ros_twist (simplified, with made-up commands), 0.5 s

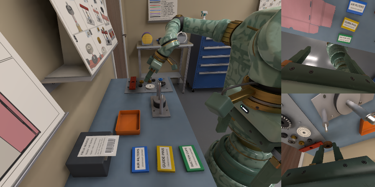R 503 -219 123, 49 -12 -87, 23 97 0, 29. L 346 272 188, 0 0 -100, 0 -100 0, 110. Base. Camera 531 438 434, 2 -85 -53, -100 1 -4

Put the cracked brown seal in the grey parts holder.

right_twist: {linear: {x: 0.072, y: -0.118, z: -0.152}, angular: {x: 0.00, y: 0.00, z: -0.32}}
right_gripper: {position: 0.019}
left_twist: {linear: {x: 0.000, y: 0.000, z: 0.000}, angular: {x: 0.00, y: 0.00, z: 0.00}}
left_gripper: {position: 0.110}
cmd_vel: {linear: {x: 0.000, y: 0.000}, angular: {z: 0.000}}
